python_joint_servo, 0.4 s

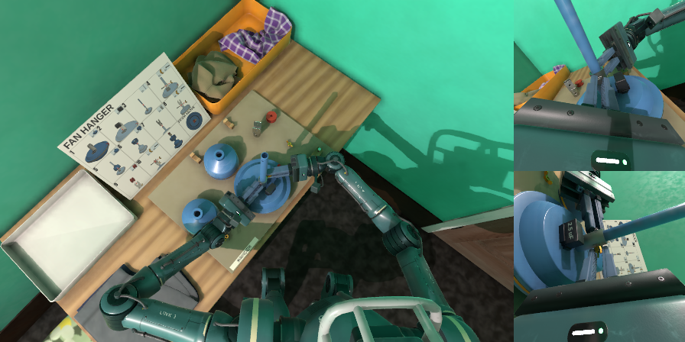R joints 60 -3 -61 49 -49 59 11, 502 202 117, -22 97 -11, 11 13 99, 12. L joints 47 83 -85 122 82 30 -53, 456 238 116, 81 -59 1, -47 -65 -59, 9. Torso joints 295. Base. Camera 210 221 1059, 30 2 -95, 8 -100 0
right.servo_j([1.040, -0.048, -1.068, 0.855, -0.854, 1.035, 0.195])
right.gripper.move(0.012)
left.servo_j([0.827, 1.453, -1.484, 2.134, 1.437, 0.518, -0.923])
left.gripper.move(0.009)
torso.move(0.295)
base.move(0.000, 0.000, 0.000)

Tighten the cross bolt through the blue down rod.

right.servo_j([1.041, -0.047, -1.070, 0.857, -0.857, 1.032, 0.196])
right.gripper.move(0.000)
left.servo_j([0.829, 1.456, -1.482, 2.138, 1.442, 0.513, -0.924])
left.gripper.move(0.024)
